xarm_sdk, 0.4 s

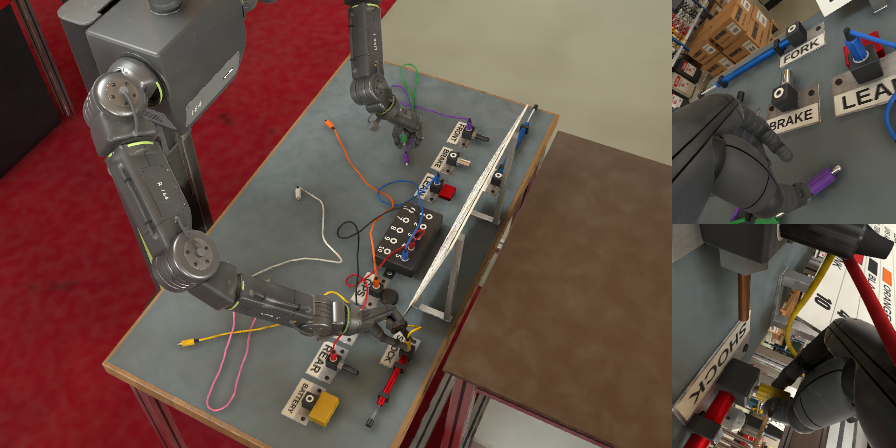R 644 -177 49, 89 -13 -45, 15 99 0, 0, tips 11 30 104, 13 49 106, 5 37 54, -8 36 48, -18 35 43. L 422 338 52, 0 0 -100, -89 -46 0, 13, tips 13 -22 105, 13 -57 105, 5 -37 62, -9 -34 55, -17 -33 50. Base. Camera 900 -897 1381, -31 55 -78, 89 46 -3
right.set_servo_cartesian([644.3, -177.3, 48.7, 179.7, 63.5, 171.4])
right.set_gripper_position(4)
right.move_thumb(11.1, 30.2, 104.2)
right.move_index(13.0, 49.2, 106.4)
right.move_middle(5.3, 37.2, 53.9)
right.move_ring(-8.5, 35.7, 47.8)
right.move_little(-18.2, 35.0, 43.3)
left.set_servo_cartesian([422.4, 338.2, 51.9, -180.0, 0.2, -62.3])
left.set_gripper_position(132)
left.move_thumb(13.1, -21.5, 104.6)
left.move_index(12.9, -56.6, 105.3)
left.move_middle(4.8, -36.7, 62.4)
left.move_ring(-8.7, -34.0, 55.5)
left.move_little(-17.4, -32.7, 49.6)
base.move(0.0, 0.0, 0.0)

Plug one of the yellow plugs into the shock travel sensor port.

right.set_servo_cartesian([643.3, -178.3, 41.1, 180.2, 63.1, 171.7])
right.set_gripper_position(0)
right.move_thumb(18.5, 48.5, 98.0)
right.move_index(16.9, 27.6, 97.2)
right.move_middle(5.3, 38.1, 52.6)
right.move_ring(-8.4, 36.7, 46.6)
right.move_little(-18.0, 35.1, 42.7)
left.set_servo_cartesian([423.1, 337.8, 51.6, -180.0, 0.3, -62.3])
left.set_gripper_position(134)
left.move_thumb(12.9, -21.3, 104.2)
left.move_index(12.2, -57.0, 105.3)
left.move_middle(4.7, -36.8, 61.8)
left.move_ring(-8.8, -34.5, 55.1)
left.move_little(-17.7, -33.1, 49.3)
base.move(-0.1, -0.1, 0.0)
